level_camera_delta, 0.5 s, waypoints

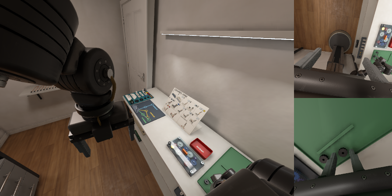R 391 766 154, -1 100 0, 10 0 -100, 33. L -102 263 157, 0 100 0, 92 0 39, 110. Base. Head -23 34. Camera 799, 0 57 82, 100 0 0

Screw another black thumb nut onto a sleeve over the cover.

R500516500500501500500 L500500500 B500500500
